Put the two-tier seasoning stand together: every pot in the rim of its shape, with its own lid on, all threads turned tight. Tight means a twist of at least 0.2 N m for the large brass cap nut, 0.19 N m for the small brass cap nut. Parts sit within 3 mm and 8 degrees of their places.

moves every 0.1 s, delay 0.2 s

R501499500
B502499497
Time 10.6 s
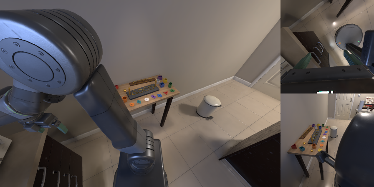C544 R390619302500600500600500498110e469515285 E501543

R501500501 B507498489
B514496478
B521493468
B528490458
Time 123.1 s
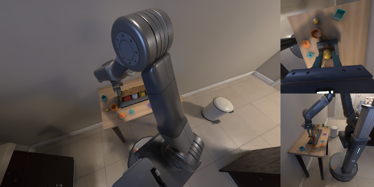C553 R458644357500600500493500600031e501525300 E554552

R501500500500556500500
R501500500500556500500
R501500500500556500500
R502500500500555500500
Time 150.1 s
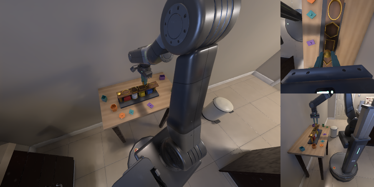C553 R510632375499600500431500573024e527517303 E554552

R538511517501458499500
R536512517500459499500
R530512514500466500500
R522511509501475500500
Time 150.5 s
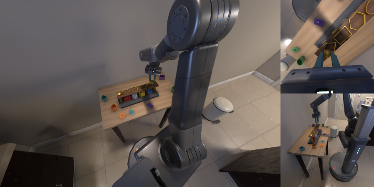C553 R526637383500600500402500519024e531520311 E554552

R512506504501486500500
hold
hold
hold
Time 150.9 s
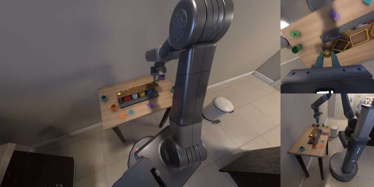C553 R532640386500600500400500495024e533521314 E554552

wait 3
R500500499
hold
hold
R500499499
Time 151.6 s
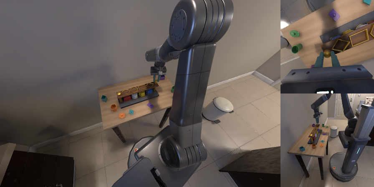C553 R531640386500600500400500495024e533522315 E554552

hold
R500502499
R500506498
R500507498
R501506499
R501505499
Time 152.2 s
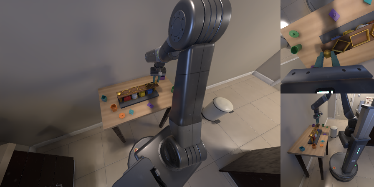C553 R531642385500600500400500495024e533522316 E554552

R500505499
hold
hold
R500500499500523500500
